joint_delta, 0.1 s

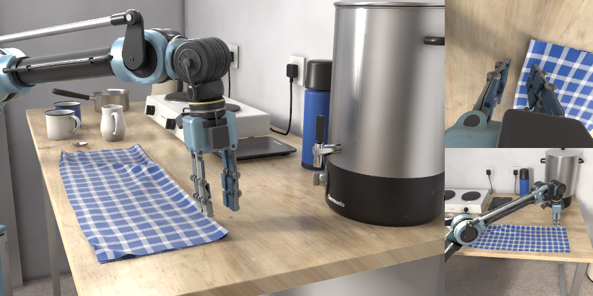R joints 8 52 81 1 83 36, 1210 -129 930, 11 -1 -99, -69 -72 -7, 38. Camera 1556 -954 1273, -36 89 -26, 93 38 0

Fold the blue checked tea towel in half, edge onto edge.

R515483474499497460499
